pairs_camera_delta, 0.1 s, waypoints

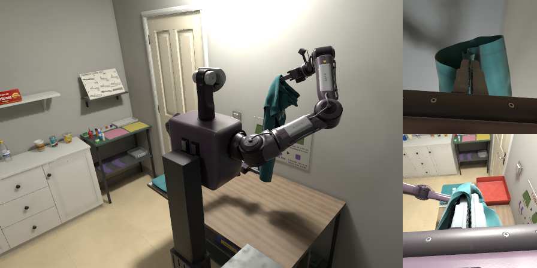R 406 -276 1331, -61 18 78, 71 -32 63, 3. L 355 233 1572, 76 36 -54, 64 -33 69, 3. Base. Camera 1100, -7 -92 -39

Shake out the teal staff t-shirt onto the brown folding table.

R: position x=+10 y=+7 z=-12 rotation rx=+0.5 ry=-0.3 rz=-0.4 grip=-3 | L: position x=-32 y=-34 z=+23 rotation rx=-0.2 ry=+0.0 rz=-0.1 grip=+1
